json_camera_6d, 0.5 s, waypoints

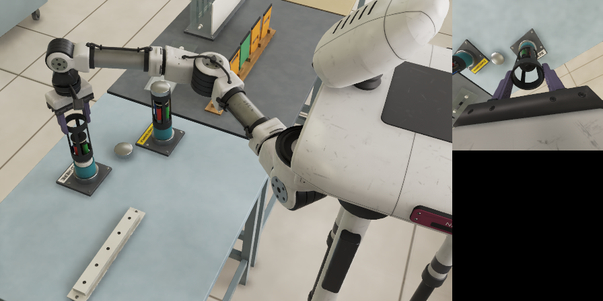R -407 -73 1405, -5 69 72, -73 47 -50, 58. Base. Camera 1205, 5 -69 -72
{"arm": {"position": [-0.407, -0.073, 1.405], "rotation": [0.684, 0.548, -0.482, -0.728, 0.469, -0.500], "gripper": 0.058}, "base": [0.000, 0.000, 0.000]}

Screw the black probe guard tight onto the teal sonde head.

{"arm": {"position": [-0.406, -0.070, 1.408], "rotation": [0.681, 0.549, -0.484, -0.730, 0.464, -0.501], "gripper": 0.049}, "base": [-0.001, 0.000, 0.000]}
